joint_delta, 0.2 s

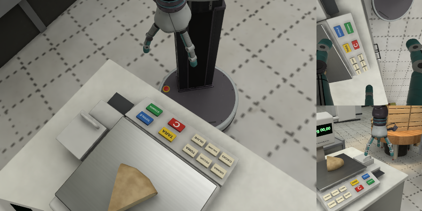R joints 28 21 120 40 -118, 328 -143 1192, 0 0 -100, 0 100 0, 119, tips 0 -69 123, 59 34 123, -59 34 123. Torso joints 855. Camera 709 -174 1669, -43 -5 -90, 12 99 -11

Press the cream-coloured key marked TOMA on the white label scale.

R499500500500501500t500503502i498499501m501499501
